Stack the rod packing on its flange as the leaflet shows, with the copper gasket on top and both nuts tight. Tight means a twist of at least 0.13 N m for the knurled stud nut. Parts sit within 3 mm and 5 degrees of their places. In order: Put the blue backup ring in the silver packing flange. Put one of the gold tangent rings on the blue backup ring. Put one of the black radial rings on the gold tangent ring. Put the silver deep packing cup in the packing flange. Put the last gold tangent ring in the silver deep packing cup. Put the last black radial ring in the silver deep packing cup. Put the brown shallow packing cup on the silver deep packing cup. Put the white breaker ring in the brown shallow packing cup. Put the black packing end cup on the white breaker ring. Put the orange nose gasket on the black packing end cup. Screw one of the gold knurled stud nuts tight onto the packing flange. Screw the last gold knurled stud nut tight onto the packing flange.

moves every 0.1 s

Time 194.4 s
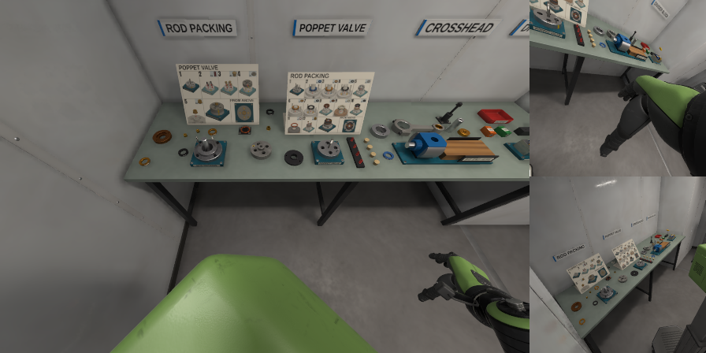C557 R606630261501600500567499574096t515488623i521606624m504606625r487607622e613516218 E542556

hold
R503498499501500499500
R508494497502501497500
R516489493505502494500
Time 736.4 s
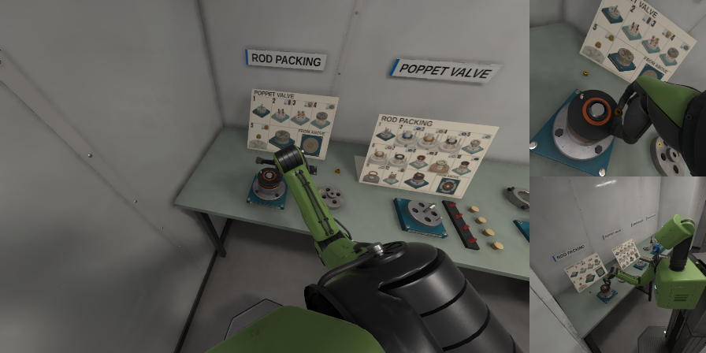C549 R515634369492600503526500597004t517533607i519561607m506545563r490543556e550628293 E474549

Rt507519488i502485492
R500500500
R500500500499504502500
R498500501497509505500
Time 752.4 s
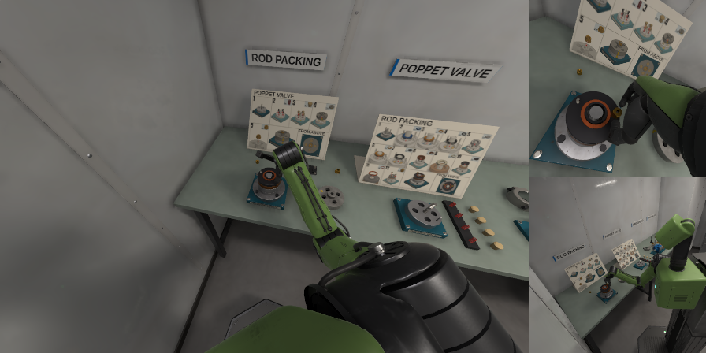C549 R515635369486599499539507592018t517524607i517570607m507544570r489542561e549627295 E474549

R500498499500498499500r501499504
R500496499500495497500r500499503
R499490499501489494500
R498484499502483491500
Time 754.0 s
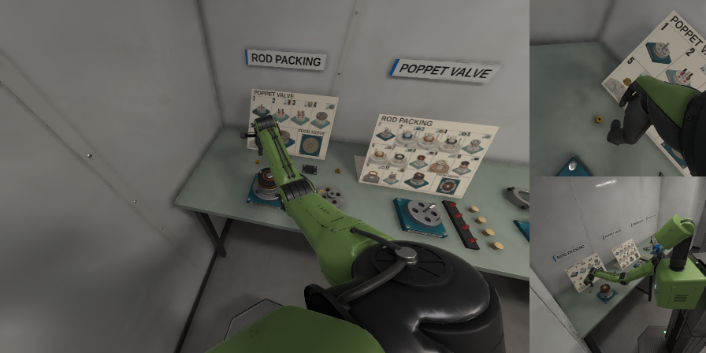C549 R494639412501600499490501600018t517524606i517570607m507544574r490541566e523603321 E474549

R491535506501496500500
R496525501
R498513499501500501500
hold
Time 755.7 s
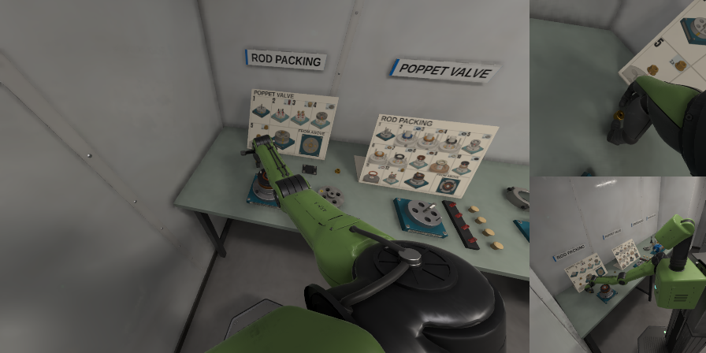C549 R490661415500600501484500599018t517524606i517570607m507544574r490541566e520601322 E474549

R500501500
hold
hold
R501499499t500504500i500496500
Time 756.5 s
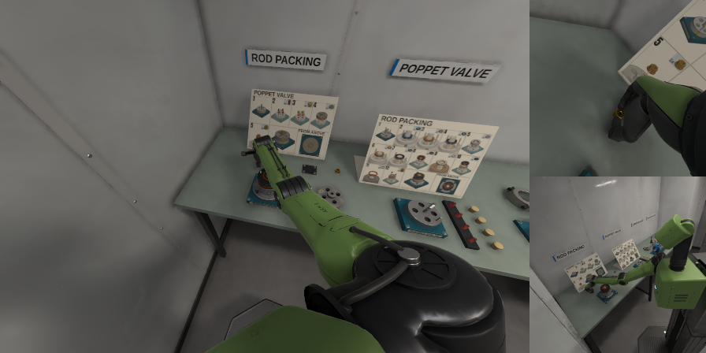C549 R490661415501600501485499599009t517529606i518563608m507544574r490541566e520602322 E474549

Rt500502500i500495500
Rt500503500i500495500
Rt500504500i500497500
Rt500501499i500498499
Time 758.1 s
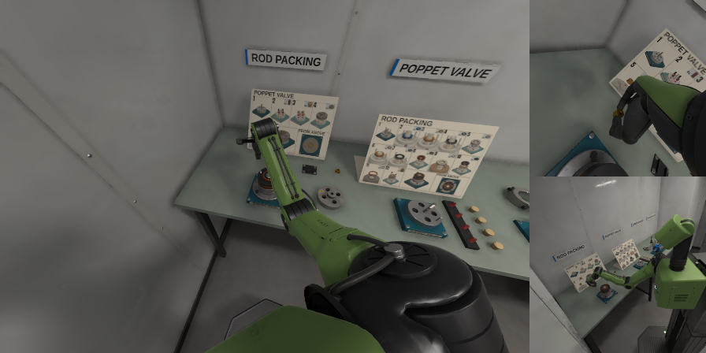C549 R492631396501600502486498599005t518532606i518560608m507544564r490542556e526615311 E474549

R509490441499499500500
R508497450
R505504465
R503507480
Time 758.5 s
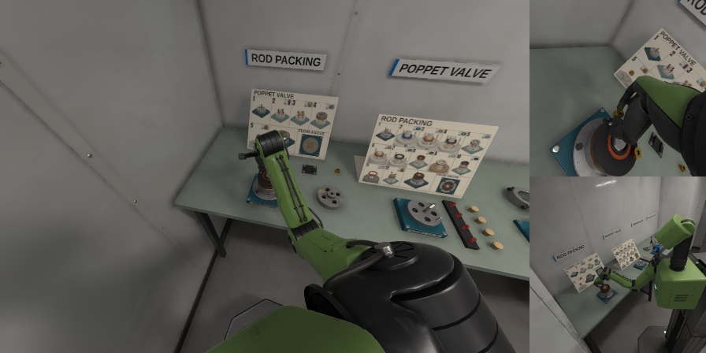C549 R495629375500600502485498599005t518532606i518560608m507545563r490543556e531625301 E474549

R500506492
hold
R499501500
hold
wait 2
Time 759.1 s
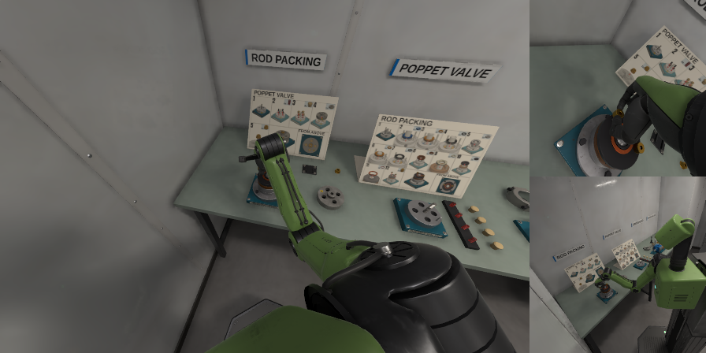C549 R495630373500600501485499599005t518532606i518560608m507545563r490543556e531626299 E474549

hold
R500500500
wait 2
R500501499
R501502498
R501502498
R501501498
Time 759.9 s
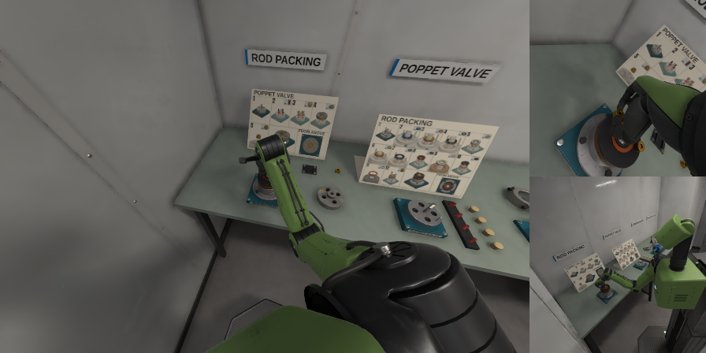C549 R496631373501600501485499599005t518532606i518560608m507545563r490543556e532626298 E474549

R501501498
hold
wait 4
R500502500
R500503500e499503501
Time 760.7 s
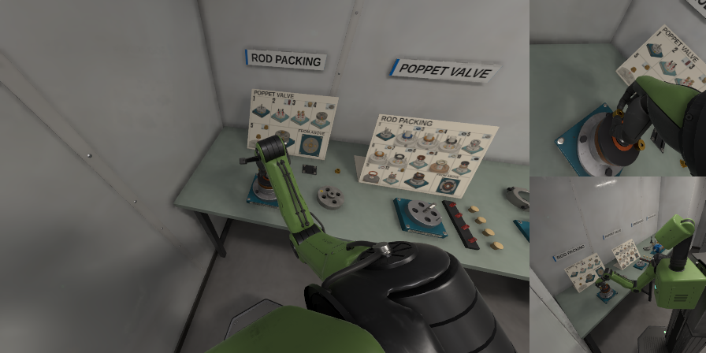C549 R496631372501600501485499599005t518532606i518560608m507545563r490543556e532626298 E474549

R500504500e499505501
R500503500e499505501
R500505500e500504500
hold
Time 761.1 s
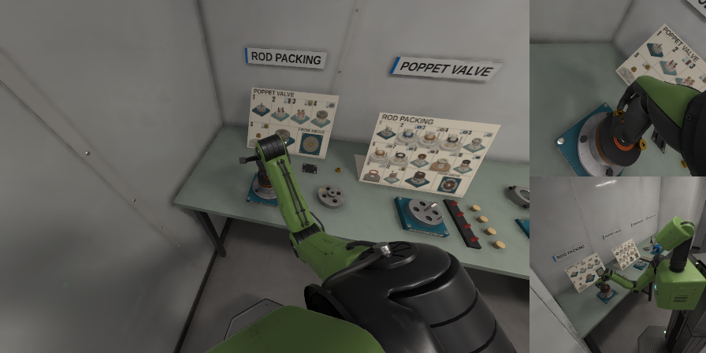C549 R496630373501600502485499599005t518532606i518560608m507545563r490543556e532626298 E474549

R500500500
hold
hold
R500500500
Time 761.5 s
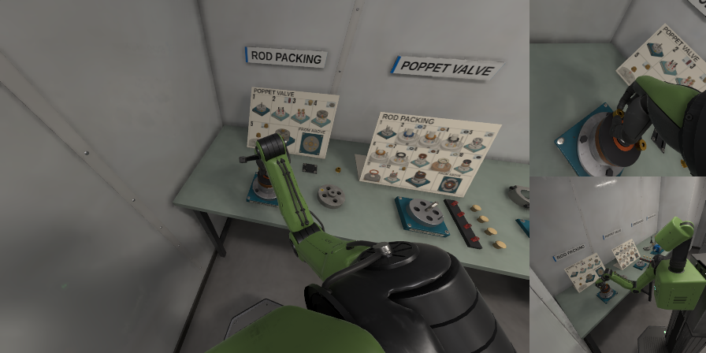C549 R496630372501600501485499599005t518532606i518560608m507545563r490543556e532626298 E474549

hold
hold
R500502500
hold
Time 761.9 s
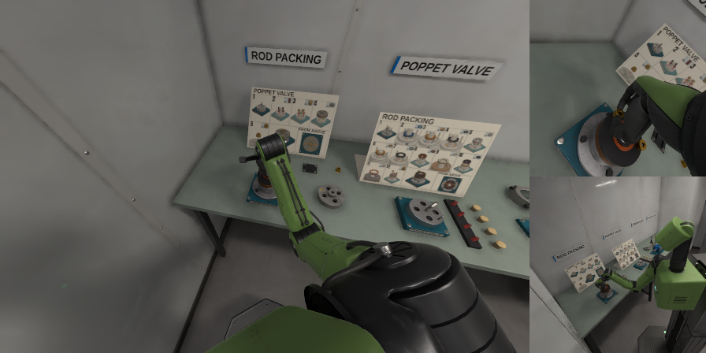C549 R496630373501600501485499599005t518532606i518560608m507545563r490543556e532626298 E474549

R500503500
hold
hold
hold
R500502500
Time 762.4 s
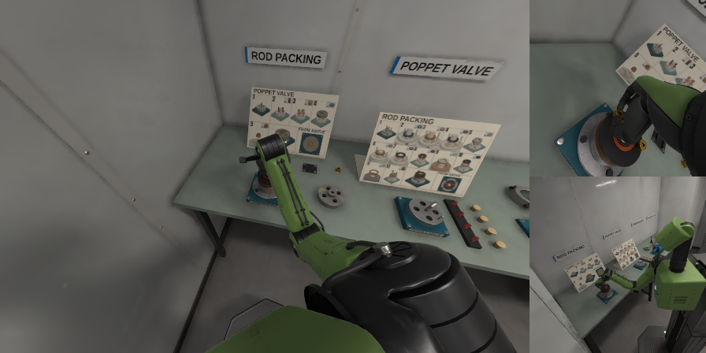C549 R496630373501600501485499599005t518532606i518560608m507545563r490543556e532626299 E474549

R501501500
R500501500
R499500499
R499500500
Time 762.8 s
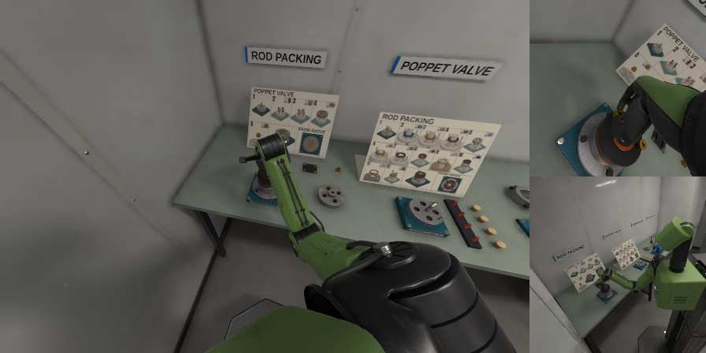C549 R496630372501600501485499599005t518532606i518560608m507545563r490543556e532626298 E474549

hold
R499502501
hold
hold
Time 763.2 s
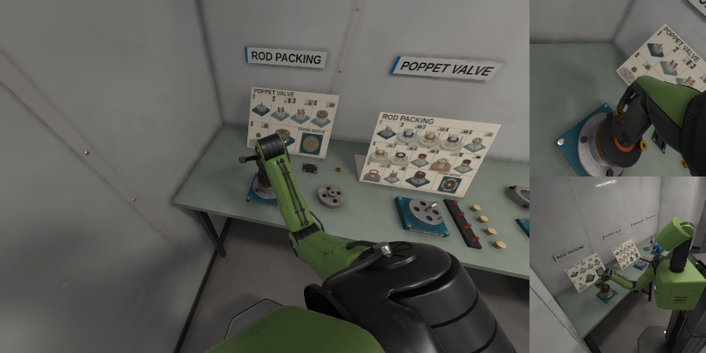C549 R496630373501600501485499599005t517532606i518560608m507545563r490543556e532626299 E474549

R500502499
R500503500
hold
R500503500
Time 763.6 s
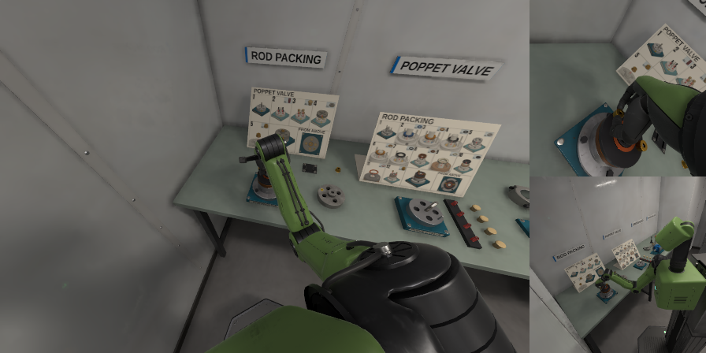C549 R496630373500600501485499599005t517532606i518560608m507545563r490543556e532626298 E474549

R500504500
hold
R500504499
R500502499t502506497
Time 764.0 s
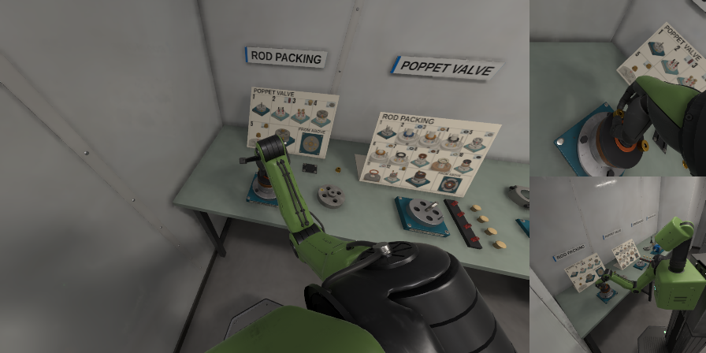C549 R496631373501600501485499599005t517532606i518560608m507545563r490543556e532626298 E474549

R500501499
R500502500
R499502500500500500500
R499503500
hold
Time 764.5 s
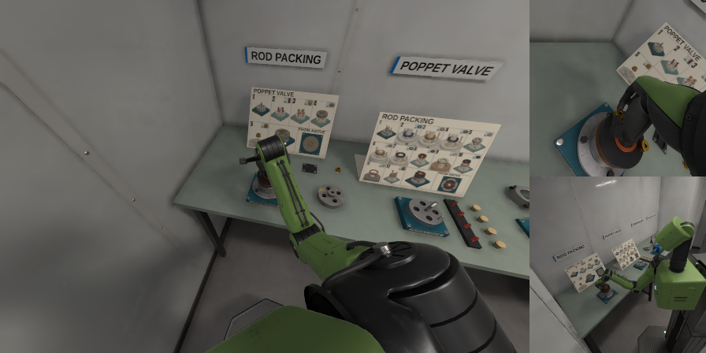C549 R496631373500600502485498599005t518532606i518560608m507545563r490543556e532626298 E474549

R500504500500500500500
hold
R500504500500500500500
R500503500
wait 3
R499500500500500500500
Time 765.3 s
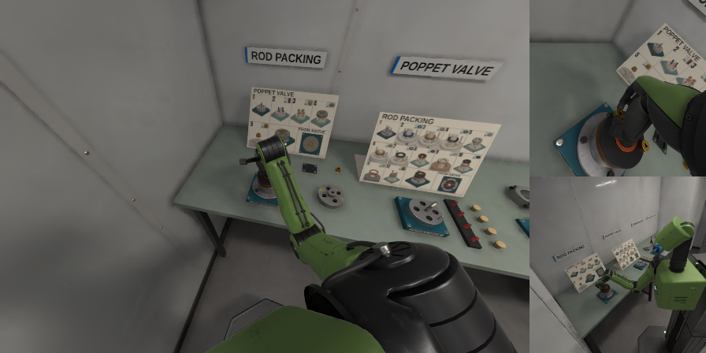C549 R496631373500600502485498599005t518532606i518560608m507545563r490543556e532627298 E474549

hold
hold
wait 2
Rt501509496i501491496
Rt501504498i501497498m500500501r500500501
